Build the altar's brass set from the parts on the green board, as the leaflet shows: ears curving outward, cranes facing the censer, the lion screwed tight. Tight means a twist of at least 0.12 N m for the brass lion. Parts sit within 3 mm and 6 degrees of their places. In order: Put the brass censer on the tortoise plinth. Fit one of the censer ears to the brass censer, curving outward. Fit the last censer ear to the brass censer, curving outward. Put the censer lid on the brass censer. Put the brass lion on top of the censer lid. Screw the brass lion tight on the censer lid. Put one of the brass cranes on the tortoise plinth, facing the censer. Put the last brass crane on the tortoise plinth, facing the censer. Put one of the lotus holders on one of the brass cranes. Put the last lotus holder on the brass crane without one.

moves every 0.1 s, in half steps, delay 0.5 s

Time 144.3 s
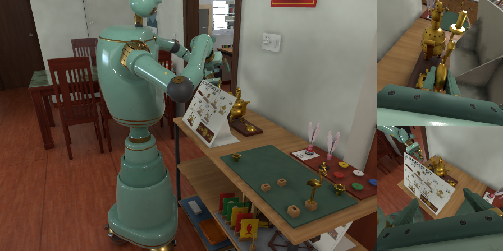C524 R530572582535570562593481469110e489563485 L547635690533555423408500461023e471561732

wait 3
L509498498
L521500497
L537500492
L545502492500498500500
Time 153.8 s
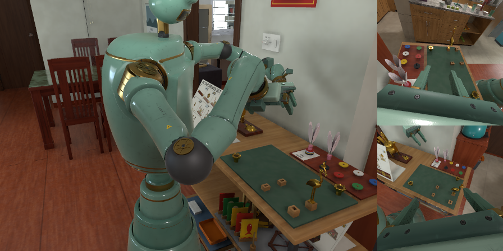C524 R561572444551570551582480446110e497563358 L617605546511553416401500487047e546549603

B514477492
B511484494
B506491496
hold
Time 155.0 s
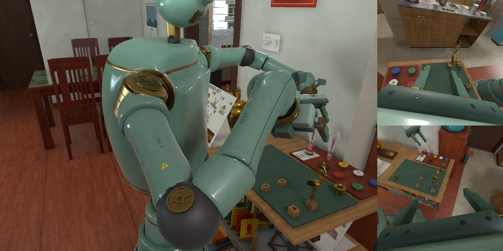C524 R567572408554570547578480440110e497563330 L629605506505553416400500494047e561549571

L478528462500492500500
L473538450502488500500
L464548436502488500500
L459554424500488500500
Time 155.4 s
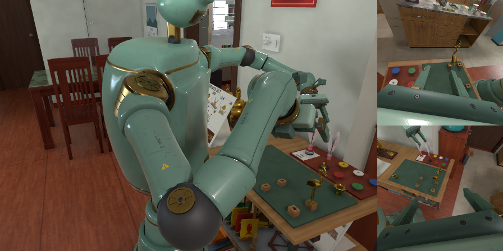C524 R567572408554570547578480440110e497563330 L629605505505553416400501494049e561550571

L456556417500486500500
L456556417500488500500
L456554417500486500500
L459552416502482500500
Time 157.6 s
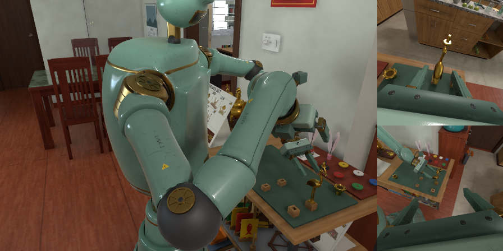C524 R567572408554570547578480440110e497563330 L607637459532555423408499461056e569565557

L506520485
L505514489
L504508493
L501504496
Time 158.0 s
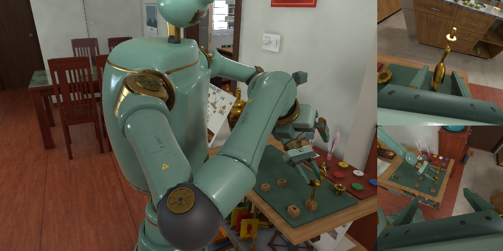C524 R567572408554570547577481440110e497563330 L609642456532555423408500462056e569570553

hold
hold
L500498500500500500460
L500498500500500500460
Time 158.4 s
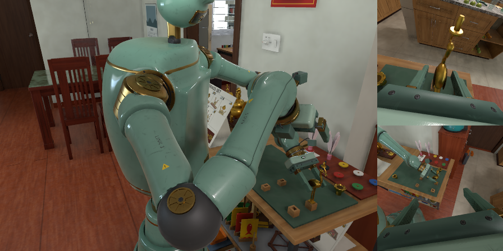C524 R567572408554570547578481440110e497563330 L610647452532555423408500462056e569575549

L500500500500500500465
hold
hold
hold
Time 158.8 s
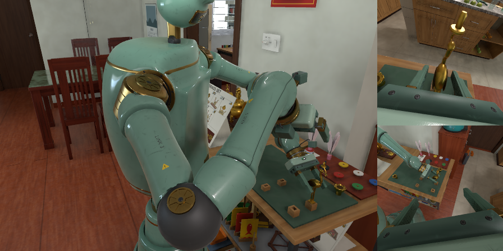C524 R567572408554570547578481440110e497563330 L610648451532555423408500462051e570575548

L500494502
L500486502
L500472500
L500460500
L500450498
L499446498
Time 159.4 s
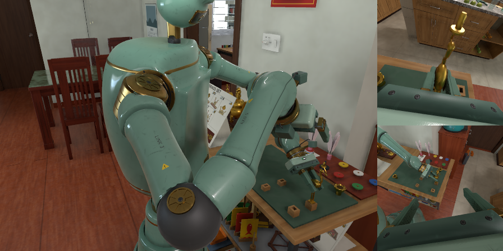C524 R567572408554570547578481440110e497563330 L610648451532555423408500462023e570575548

L498452500
L500466502
L500482500
L498494500
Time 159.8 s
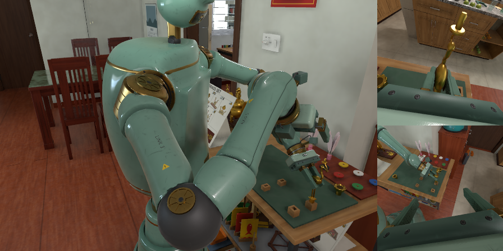C524 R567572408554570547578481440110e497563330 L610642451532555423408500462023e571570549

hold
hold
hold
hold
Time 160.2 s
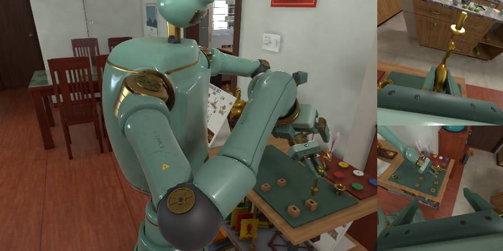C524 R567572408554570547578481440110e497563330 L610633452532555423408500461023e574560550

L500498498
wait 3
L503492511500494500500e496498509
L508484525500486500500e491494520
L514476543500474500500e487484530
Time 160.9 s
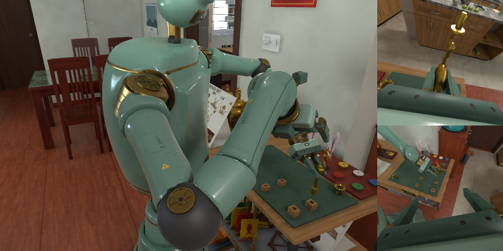C524 R567572408554570547578481440110e497563330 L610633451532555423408500462023e574560550

L519470558500464500500e483478535
L525464574500456500500e480474540
L528460587500448500500
L529456591500444500500
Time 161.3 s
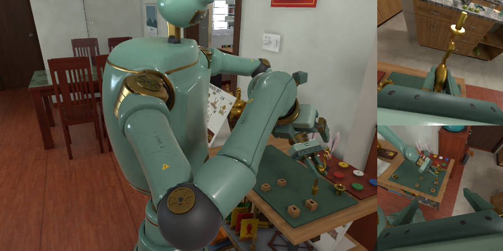C524 R567572408554570547578481440110e497563330 L611632452533555423408500460023e574560551

L529456593500444498500
L526458595500444498500
L524462598500444500500
L514472602500444500500
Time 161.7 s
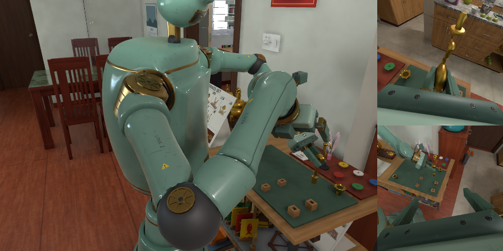C524 R567572408554570547578481440110e497563330 L616625467555555437425500434023e569554561

L505486608500442498500
L495500614500442498500e479504520
L485510620500444498500e477504519
L479518622500444498500e474510521
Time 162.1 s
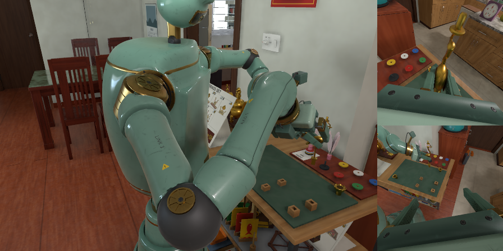C524 R567572408554570547578481440110e497563330 L623617487575555465458500409023e563552569

L472524625500442500500e477510517
L470524624500442500500e480504516
L470524624500444498500
L468526626500444498500
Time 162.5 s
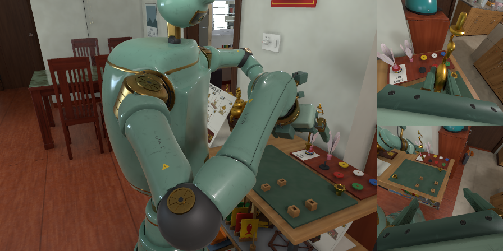C524 R567572408554570547578481440110e497563330 L624615511583555499499500400023e557552574

L468526626500442500500
L466524623500442500500
L465524621502444500500
L465522619502444500500
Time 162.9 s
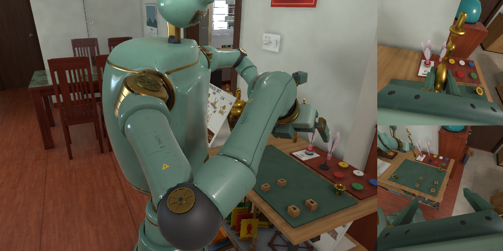C524 R567572408554570547578481440110e497563330 L619619534578555529535499406023e553553578

L466520617500442500500
L468518616500442498500
L471514612500444498500
L474510609500444500500
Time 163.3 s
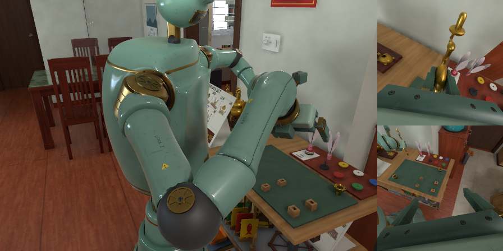C524 R567572408554570547578481440110e497563330 L612626564557555561574499432023e548554581

L474508607500444500500e519502488
L475508603500444500500
L478504600500446498500
L480504590500450498500
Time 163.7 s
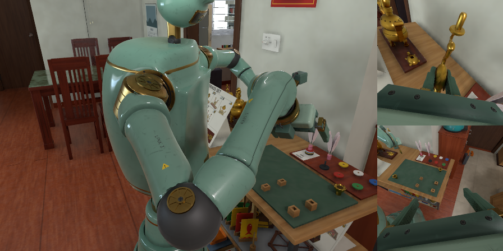C524 R567572408554570547578480440110e497563330 L606630587530555578593500464023e547555582

L482504574500458500500
L488502551502472500500
L494498532502484499500
L496496517500492498500
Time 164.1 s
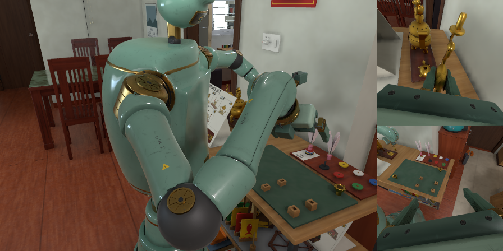C524 R567572408554570547577480440110e497563330 L601633613491556583599501510023e551557578

L498498508500496500500
L499498504
hold
hold
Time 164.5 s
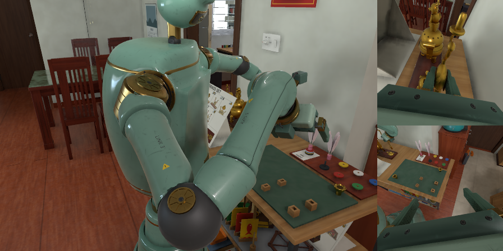C524 R567572408554570547577480440110e497563330 L598635627469555577593501537023e557562572

hold
hold
L490498500
L478500497500498500500
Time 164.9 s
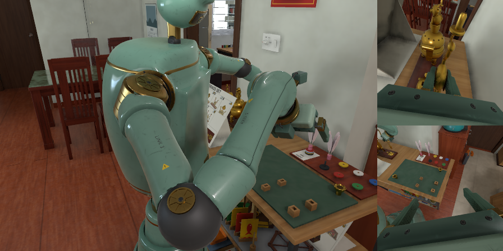C524 R567572408554570547578480440110e497563330 L598635629467555576592501540023e558563571

L464502495
L458504494
L460508494
L470510495498498500500
L483510496
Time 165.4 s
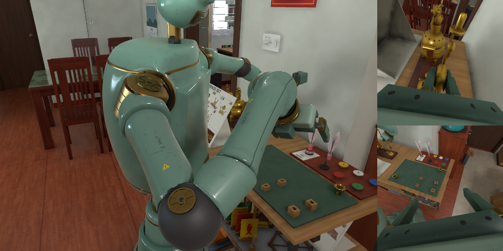C524 R567572408554570547578481440110e497563330 L596635628467555576592501540023e556562573

L494508499
L498504500
hold
hold
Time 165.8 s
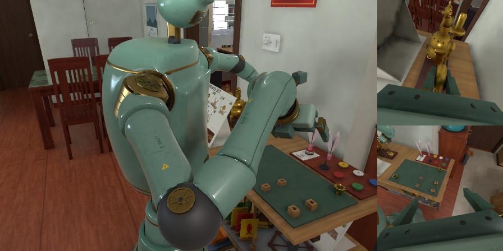C524 R567572408554570547578481440110e497563330 L588637627466556576592500540023e551559578

hold
hold
L500502498501500502500
L500506498
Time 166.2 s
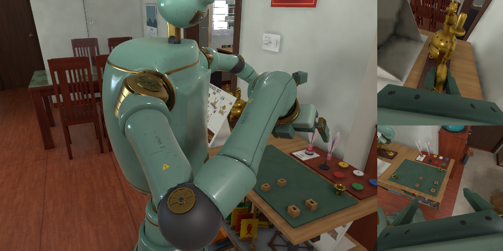C524 R567572408554570547578481440110e497563330 L587638627466556576591501541023e551560578

L500508498
L500506500
L500506500
L498508500
L500512502
L500510502
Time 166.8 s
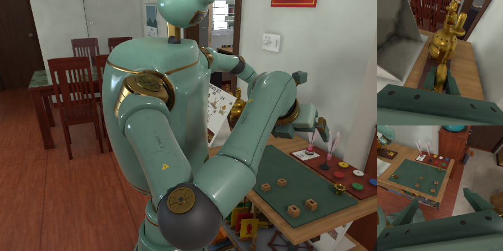C524 R567572408554570547578481440110e497563330 L587639627465555576591501541023e552561577

L500508502
L500508500
L500508500
L500508500
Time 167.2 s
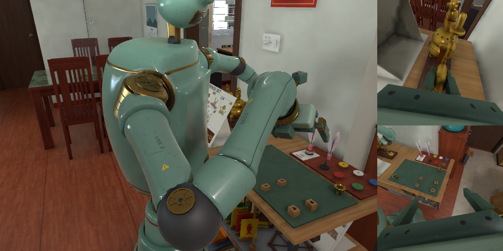C524 R567572408554570547578480440110e497563330 L587641627465556576591501541023e552562576

L500508500
L500508500
L500506500
L500504500
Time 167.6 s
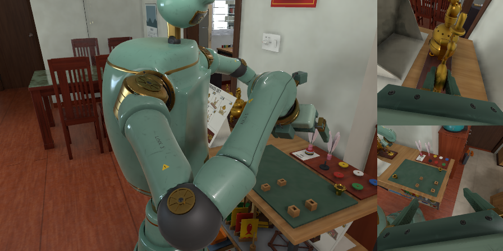C524 R567572408554570547578480440110e497563330 L587644627465555576591502541023e553565574

hold
hold
L500502502498500500524
L500500502
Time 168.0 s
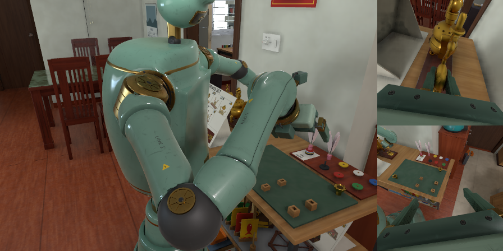C524 R567572408554570547578480440110e497563330 L587646627465555576591502541023e554566574

hold
hold
L499498498
hold
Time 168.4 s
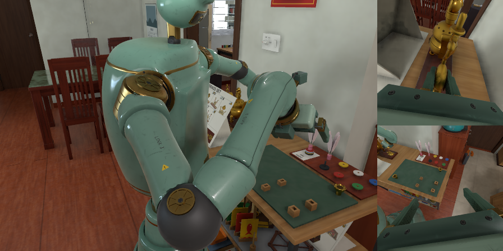C524 R567572408554570547578481440110e497563330 L587646627465555576591502541023e554566573

hold
hold
L501492496
L504486491
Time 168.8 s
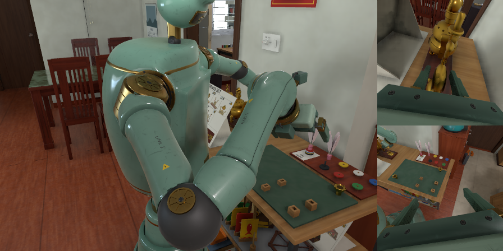C524 R567572408554570547578481440110e497563330 L587646627465556576591502541047e554566574

L508478483
L508472475
L507470465500504500500
L503472453500506500522
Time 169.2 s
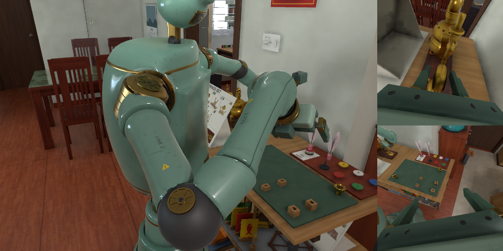C524 R567572408554570547578481440110e497563330 L587645627465556576591502541047e554565574

L496480441500512500500
L484492428500516500500e482476516
L473504415498522500500e484482515
L465512405498526500500
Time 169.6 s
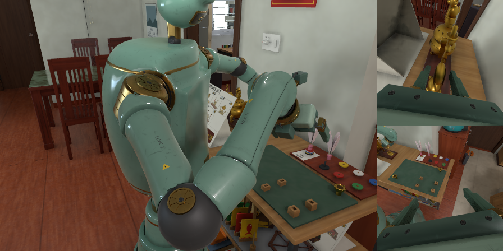C524 R567572408554570547578481440110e497563330 L589640622466556576592501540047e553562575

L460518402498526500500
L457522399500524500500
L455524398500520502500
L454526400500516502500
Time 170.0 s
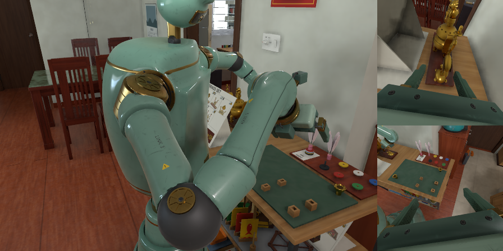C524 R567572408554570547578481440110e497563330 L587637608475556579595501530069e550557579

L452528400500514500500
L452528400500510500500e549534450
L452528400500506502500
L455528398
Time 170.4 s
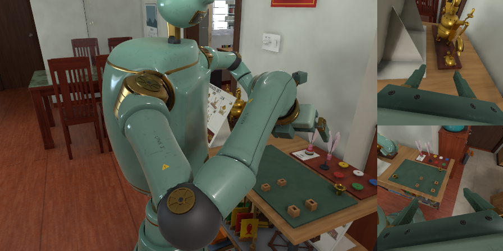C524 R567572408554570547578481440110e497563330 L577641584493557582600500509069e549558580

L455530397
L455530398
L460526408498498500500
L467522424
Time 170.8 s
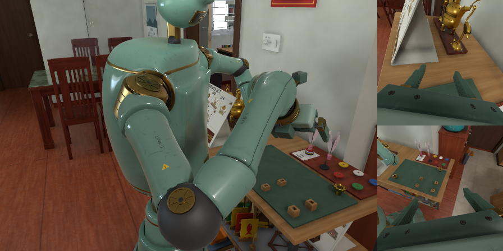C524 R567572408554570547577480440110e497563330 L568646566499557582600500501069e555563573

L475516449
L485510470498498501500
L492506482
L495502488
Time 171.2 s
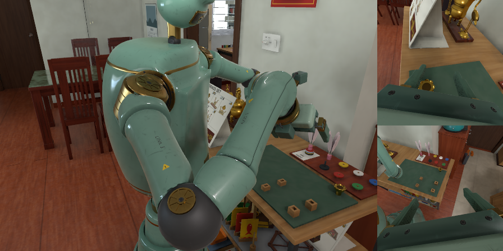C524 R567572408554570547577480440110e497563330 L558652544500557582600500500069e567572556

hold
L500500500
hold
hold
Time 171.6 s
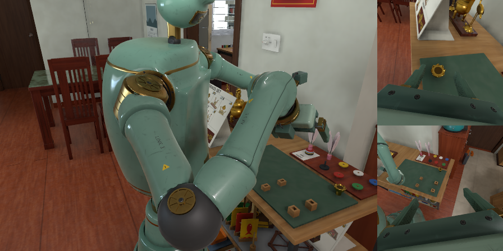C524 R567572408554570547578480440110e497563330 L553655534499558581600500501069e571578543

hold
L501506506
L501516515498500500500
L499524522496500499500
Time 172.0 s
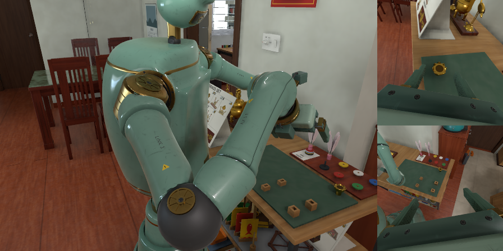C524 R567572408554570547578481440110e497563330 L553656533499558581600501501069e571578542

L500530527496500499500
L500530527e475518527
L499526522498500500500
L499522520
L500520518
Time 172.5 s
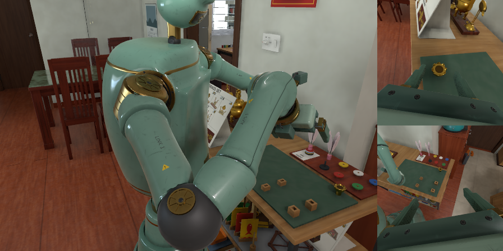C524 R567572408554570547578481440110e497563330 L553658535499559581600500501069e570579544

L499516514
L500510508
L499504504
hold
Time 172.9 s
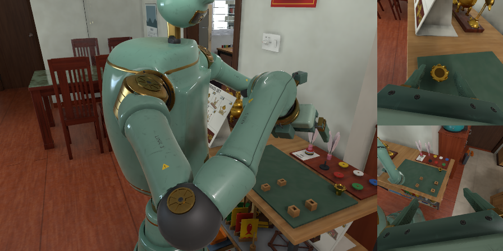C524 R567572408554570547578481440110e497563330 L553665541498560580600500502069e565583550

hold
L500500500500500500460
L500500500500500500460
L500500500500500500460
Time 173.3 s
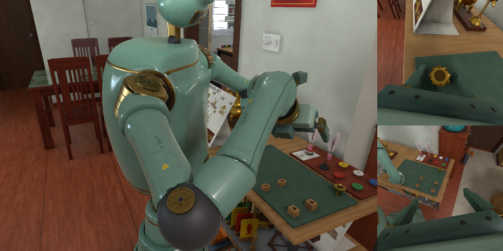C524 R567572408554570547578481440110e497563330 L553668543499560580600500502069e563584551

L500498500500500500490
L500498500500500500490
L500500502500500500490
hold
hold
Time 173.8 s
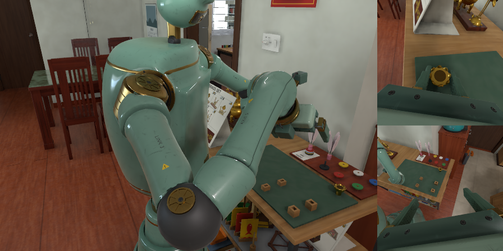C524 R567572408554570547578481440110e497563330 L553668543498560580600500502037e563584551

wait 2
L498494500
L498486500
L500474500
L500462500
L500452498
L498448500
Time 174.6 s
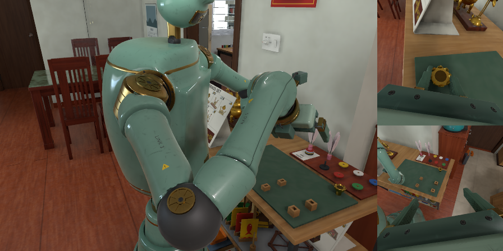C524 R567572408554570547578481440110e497563330 L553667543498560580600500502036e563583551

L498456500
L498470500
L500484500
L500494500
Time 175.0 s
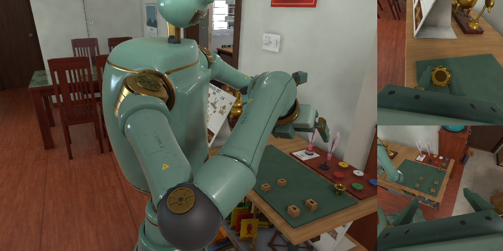C524 R567572408554570547578481440110e497563330 L553659543499561579600500502036e565578553

hold
hold
L505496512500494500500
L515492524500486500500
